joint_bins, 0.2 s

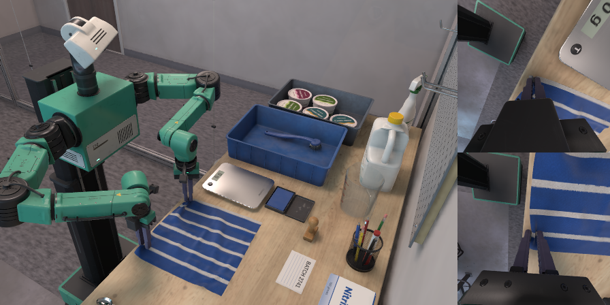R joints 99 63 -107 111 -90 79 -44, 381 -177 914, 0 0 -100, 100 4 0, 13. L joints 94 37 -102 127 86 -81 -147, 383 52 916, 1 0 -100, 83 56 1, 5. Torso joints 760. Camera 936 -700 1807, -38 71 -60, 87 49 3

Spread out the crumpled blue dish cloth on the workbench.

128 128 128 128 128 128 128 95 128 128 128 128 127 128 128 96 128
